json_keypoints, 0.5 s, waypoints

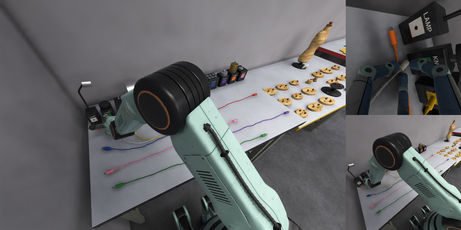R 588 332 26, 73 33 -60, 63 -66 40, 21, tips 0 -17 147, 18 11 147, -15 9 146. Base. Camera 53 181 593, 62 -24 -75, -37 -93 0
{"arm": {"points": [500.6, 292.5, 97.5, 575.2, 345.5, 17.2, 601.0, 318.3, 33.8], "thumb": [0.0, -17.1, 146.7], "index": [18.1, 10.7, 146.7], "middle": [-15.1, 8.6, 146.2]}, "base": [0.0, 0.0, 0.000]}

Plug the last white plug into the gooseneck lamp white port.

{"arm": {"points": [488.1, 293.0, 90.3, 568.0, 342.6, 13.1, 591.7, 313.9, 29.9], "index": [18.5, 10.2, 146.8], "middle": [-15.0, 8.4, 146.2]}}
